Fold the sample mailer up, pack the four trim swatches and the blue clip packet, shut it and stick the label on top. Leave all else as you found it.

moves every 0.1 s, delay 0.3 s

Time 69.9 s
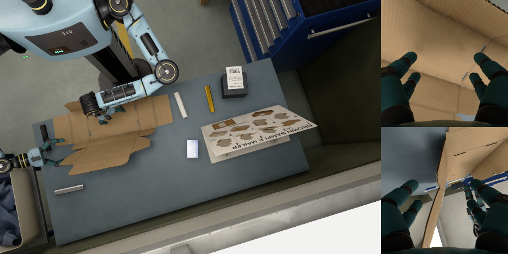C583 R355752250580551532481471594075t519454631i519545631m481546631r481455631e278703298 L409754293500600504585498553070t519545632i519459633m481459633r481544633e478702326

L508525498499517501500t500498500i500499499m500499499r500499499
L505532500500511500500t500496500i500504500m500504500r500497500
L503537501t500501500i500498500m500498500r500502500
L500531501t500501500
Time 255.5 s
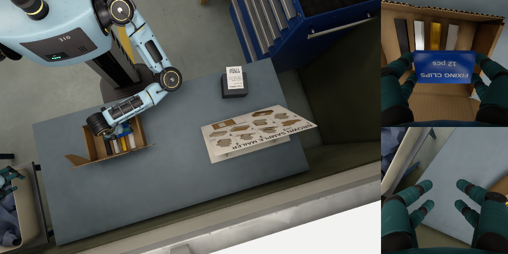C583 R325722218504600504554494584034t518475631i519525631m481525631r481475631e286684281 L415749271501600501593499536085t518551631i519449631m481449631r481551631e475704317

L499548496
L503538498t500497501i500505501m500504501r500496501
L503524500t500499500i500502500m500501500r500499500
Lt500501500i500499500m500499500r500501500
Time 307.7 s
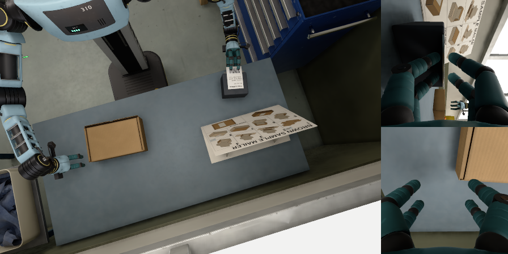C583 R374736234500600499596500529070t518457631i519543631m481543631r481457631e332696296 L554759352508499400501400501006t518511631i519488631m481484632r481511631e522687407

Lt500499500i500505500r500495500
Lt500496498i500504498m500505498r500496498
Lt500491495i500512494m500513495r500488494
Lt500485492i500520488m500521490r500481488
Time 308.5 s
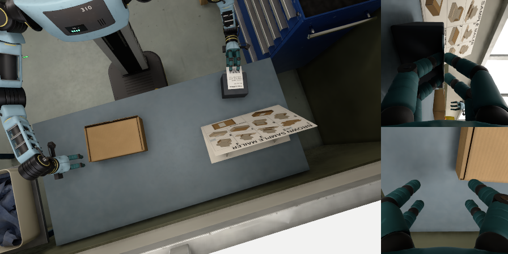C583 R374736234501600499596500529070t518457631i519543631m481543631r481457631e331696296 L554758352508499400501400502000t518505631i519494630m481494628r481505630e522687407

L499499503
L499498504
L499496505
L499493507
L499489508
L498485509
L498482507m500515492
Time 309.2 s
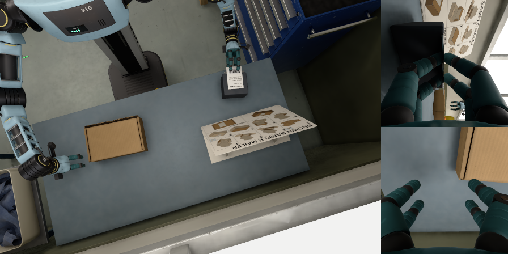C583 R374736234500600499596500529070t518457631i519543631m481543631r481457631e331696297 L554758352508499400501400501000t518504630i519494630m481493628r481504630e522686407

L498480506
L499479506
L499480507
L499485505
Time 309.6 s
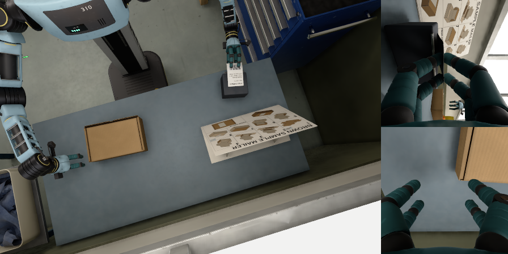C583 R374736235501600499596500529070t518457631i519543631m481543631r481457631e331696296 L554753355508499400501400501000t518504630i519494630m481493628r481504630e523681410

hold
hold
hold
hold
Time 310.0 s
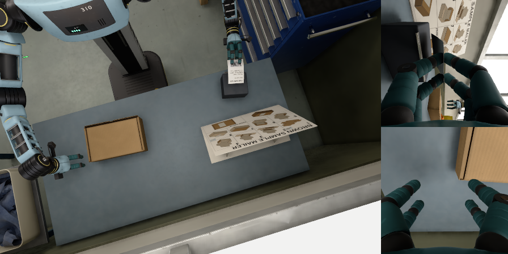C583 R374736235501600499596500529070t518457631i519543631m481543631r481457631e331696296 L554748357508499400500400501000t518504630i519494630m481493628r481504630e522676413

B500496500
B500486500
B500471500
Lt500488494i500519489 B500456500
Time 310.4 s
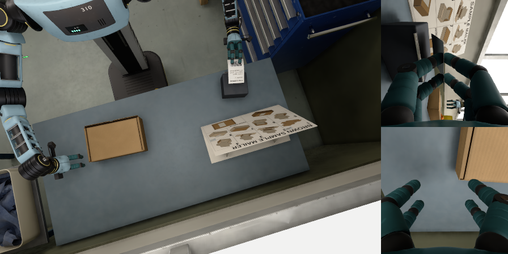C583 R374736234500600499596500529070t518457631i519543631m481543631r481457631e331696296 L554748357508499400501400501000t518504630i519494630m481493628r481504630e522676413

B500446501
B500441501
L499499501 B500440500
B500445500
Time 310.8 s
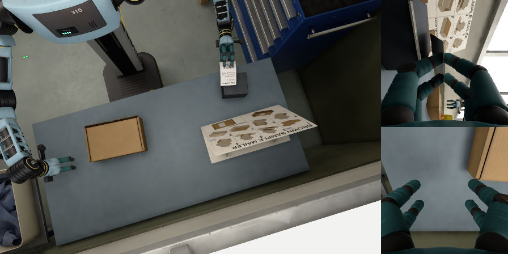C583 R358736230500600499596500529070t518457631i519543631m481543631r481457631e315696292 L538747352508499400500400501000t518504630i519494630m481493628r481504630e506675409

B500455500
B500468501
B500483500
hold
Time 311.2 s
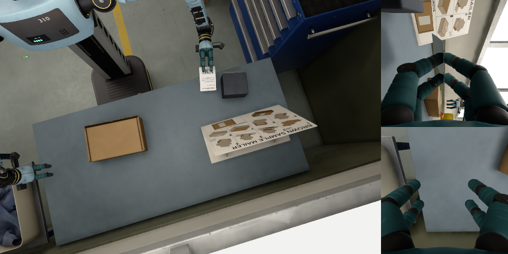C583 R336736223501600499596499529070t518457631i519543631m481543631r481457631e294696285 L516747345508499400500400501000t518504630i519494630m481493628r481504630e485676402

hold
hold
hold
hold
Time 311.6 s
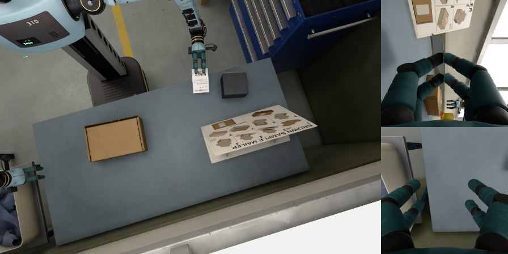C583 R333736222501600499596500529070t518457631i519543631m481543631r481457631e290696284 L513747344508499400501400501000t518504630i519494630m481493628r481504630e481676401

hold
Lt500489494i500519490m500516491
hold
hold
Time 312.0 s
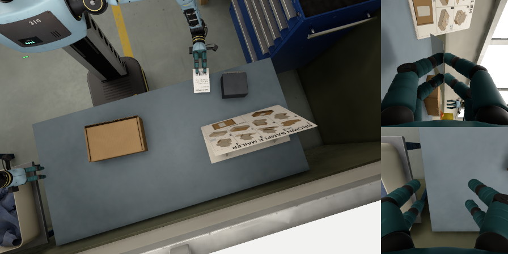C583 R333736222501600499596500529070t518457631i519543631m481543631r481457631e290696284 L512747344508499400500400501000t518504630i519494630m481493628r481504630e481676401

hold
hold
R502500502499497500500t500501500i500498500m500498500r500502500 L492497496504500500500
R508499504499493501500t500505500i500493500m500493500r500508500 L484494490509499501500
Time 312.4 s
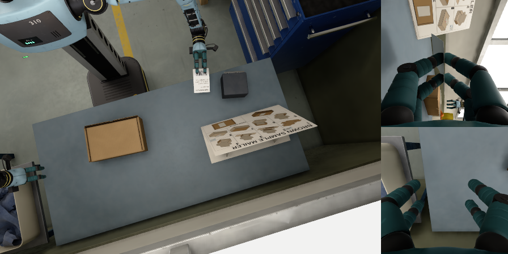C583 R333736222500600499596500529070t518457631i519543631m481543631r481457631e290696284 L513747345508499400501400501000t518504630i519494630m481493628r481504630e481676401

R514499506498487501500t500501500i500498500m500498500r500502500 L472490483515499501500
R518498508498484501500t500505500i500493500m500493500r500507500 L463486477519499501500
R520498509497481501500t500501500i500499500m500499500r500501500 L457484472522500501500e483454530
R520498509497480502500t500504499i500493499m500493499r500507499 L454483469523500502500e475466540
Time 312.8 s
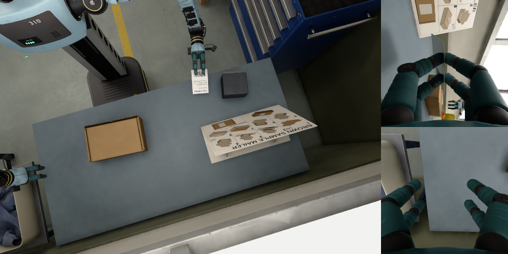C583 R336736223500600498594501535063t518460631i519539631m481539631r481461631e291696284 L509747342509507401502400493000t518504630i519494630m481493628r481504630e480670404

R520498509497480502500t500504500i500496500m500496500r500503500 L453484467520500502500e467491554
R520499510497481502500t500505500i500495500m500495500r500505500 L452485466516500501500e461520562
R521499510497481501500t500505500i500496500m500496500r500504500 L451485464511500501500e459550559
R521500511497481501500t500505500i500495500m500495500r500505500 L450486462507499501500
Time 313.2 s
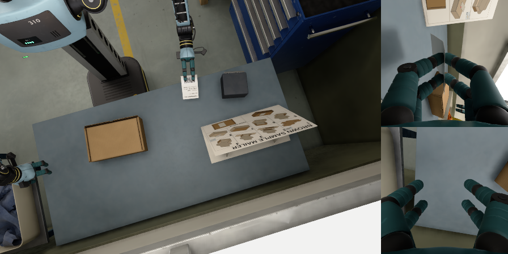C583 R342736225499600495583504555056t518463631i519534631m481534631r481466631e293696283 L495743332510531405504405469000t518504630i519494630m481493628r481504630e473658416

R522500510497480501500t500505500r500504500 L450487459504499501500
R521499509497481502500t500505500i500495500m500495500r500505500 L451487458e470582510
R519499508497483502500t500505500i500496500m500496500r500505500 L455488461502500501500e481566495
R516499507497485501500t500502500r500503500 L463490468502499500500e498539486
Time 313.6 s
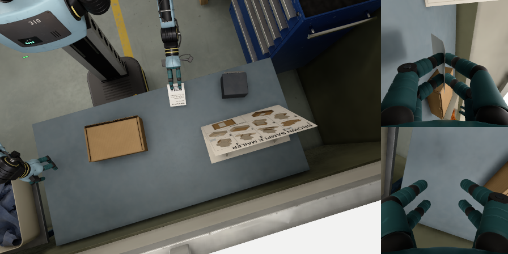C583 R350735229498600491569508572045t518469631i519530631m481530631r481470631e295697283 L480739320512541409505409460000t518504630i519495630m481493628r481504630e458678434

R514499507498487501500t500505499i500492498m500492498r500508498 L468491473502499500500e524504478
R513499507498487501500t500501500i500498500m500498500r500501500 L468492474e550473464
R515498508498486501500t500505499i500494499m500494499r500506499 L464492470500499500500e566456445
R517499508497484501500t500504501i500497501m500497501r500503501 L458491466
